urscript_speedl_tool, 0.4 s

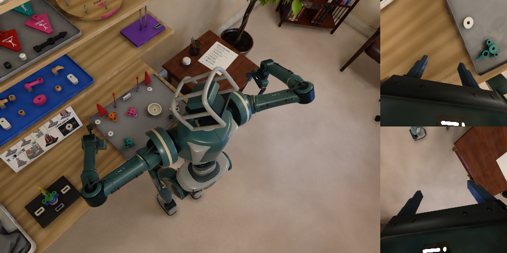R 583 1327 980, 0 100 0, -40 0 92, 110. L -292 1456 588, -2 97 23, 100 0 8, 74. Base. Camera 1553, 13 88 46, 99 -15 0

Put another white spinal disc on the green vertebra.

speedl(in_tool([0.000, 0.000, 0.000, 0.00, 0.00, 0.00]), a=5) # right
rq_move(0) # right
speedl(in_tool([0.217, 0.099, 0.109, -0.11, -0.45, 0.83]), a=5) # left
rq_move(98) # left
set_base([0.000, 0.000, 0.000])
